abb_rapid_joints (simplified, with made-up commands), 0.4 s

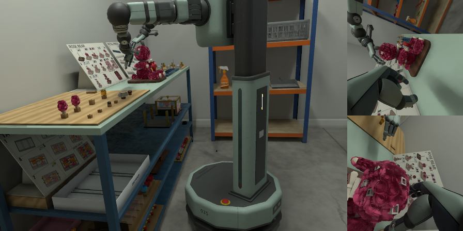R joints 99 -9 42 18 16 -56 -90, 691 14 967, 20 -4 -98, 22 98 0, 81, tips 12 -10 103, 18 89 104, 4 89 105, -11 90 102. L joints 89 73 83 115 32 6 -118, 515 238 907, 39 5 -92, -50 85 -16, 18, tips 12 -18 104, 13 -61 106, 6 -36 63, -8 -34 56. Torso joints 708. Base. Camera -676 1108 1026, 67 -68 -28, -72 -69 -7
T_ROB_R: MoveAbsJ [98.7,-8.8,42.1,18.3,16.1,-55.6,-90.2], v10, fine, tool0;
T_ROB_R: g_MoveTo 80.6;
T_ROB_R: Set_thumb [12.2,-10.4,102.9];
T_ROB_R: Set_index [17.7,88.7,104.0];
T_ROB_R: Set_middle [3.6,89.4,104.9];
T_ROB_R: Set_ring [-10.8,90.2,102.0];
T_ROB_L: MoveAbsJ [89.3,72.6,82.6,115.5,32.2,6.3,-117.6], v10, fine, tool0;
T_ROB_L: g_MoveTo 18.1;
T_ROB_L: Set_thumb [12.5,-18.0,104.4];
T_ROB_L: Set_index [13.1,-61.0,105.7];
T_ROB_L: Set_middle [5.6,-36.5,62.9];
T_ROB_L: Set_ring [-8.4,-33.9,55.7];
Set_torso [707.9];
Set_base [0.0,0.0,0.0];

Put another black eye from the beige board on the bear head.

T_ROB_R: Set_thumb [12.6,-9.7,103.4];
T_ROB_R: Set_index [17.8,89.4,103.9];
T_ROB_R: Set_middle [3.7,89.5,105.4];
T_ROB_R: Set_ring [-10.7,90.3,101.8];
T_ROB_L: MoveAbsJ [93.0,87.8,82.0,120.3,39.2,-2.9,-117.9], v300, fine, tool0;
T_ROB_L: g_MoveTo 18.2;
T_ROB_L: Set_thumb [12.6,-18.2,104.9];
T_ROB_L: Set_middle [5.6,-36.4,62.0];
T_ROB_L: Set_ring [-8.4,-33.4,55.1];
Set_base [0.1,-0.1,0.0];
